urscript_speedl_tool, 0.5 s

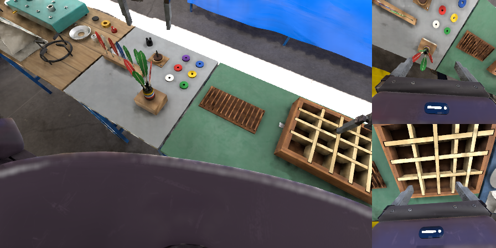R 573 496 178, 0 100 0, 86 0 -52, 110. L -112 298 473, 0 100 0, 99 0 -17, 110. Base. Camera 663, 0 91 42, 100 0 0

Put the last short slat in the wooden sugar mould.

halt
